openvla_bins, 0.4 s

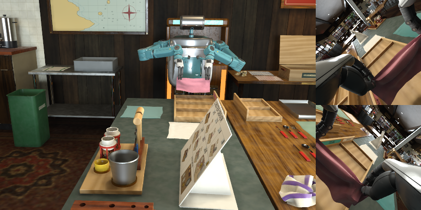R 162 -198 2132, -1 98 19, 0 19 -98, 0, tips 15 39 123, 21 54 125, 4 53 125. L 353 -194 2122, -2 98 19, 11 -19 98, 0, tips 17 -40 122, 21 -55 124, 5 -55 124. Base. Camera 601, 1 -96 -28

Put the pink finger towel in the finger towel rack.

128 128 128 128 128 128 0 128 128 128 128 128 128 128 128 128 128 128 128 128 128 128 0 128 128 128 128 128 128 128 128 128 128 145 128
